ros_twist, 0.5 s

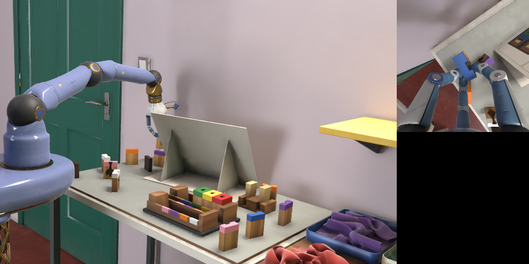R 737 114 145, 19 1 -98, -86 -48 -17, 14, tips 0 -8 146, 25 14 151, -7 5 147. Base. Camera -631 -1349 574, 73 65 -20, 68 -74 6

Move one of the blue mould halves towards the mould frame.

twist: {linear: {x: -0.181, y: 0.039, z: 0.056}, angular: {x: 0.00, y: 0.00, z: 0.17}}
gripper: {position: 0.000}
thumb: {thumb_x: 0.000, thumb_y: 0.000, thumb_z: 0.000}
index: {index_x: 0.000, index_y: 0.000, index_z: 0.000}
middle: {middle_x: 0.000, middle_y: 0.000, middle_z: 0.000}
cmd_vel: {linear: {x: 0.000, y: 0.000}, angular: {z: 0.000}}
